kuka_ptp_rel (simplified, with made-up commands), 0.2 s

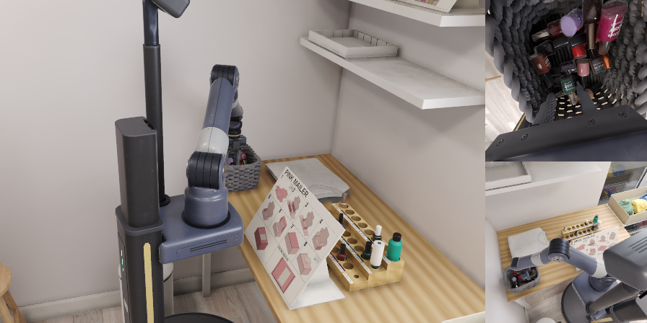R joints -55 58 68 -1 60 149, 363 432 102, -4 -10 -99, 100 -6 -4, 42. Torso joints 534. Base. Camera -482 -1271 1034, 42 80 -44, 89 -45 4

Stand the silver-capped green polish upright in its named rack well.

PTP_REL {A1 0.38, A2 0.52, A3 0.01, A4 0.93, A5 -0.56, A6 -1.02}
